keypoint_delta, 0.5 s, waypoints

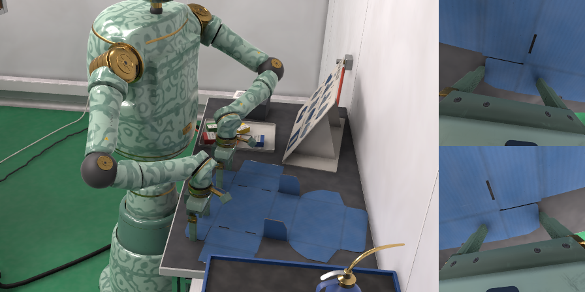R -28 1048 1313, 0 100 4, -29 4 -96, 110. L 46 1047 1573, -2 100 -6, -27 -6 -96, 110. Base. Camera 1912, 1 51 86, 100 -3 0

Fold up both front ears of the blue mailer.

R503480506499496505501502505 L500479495498497500496502491 B500500500
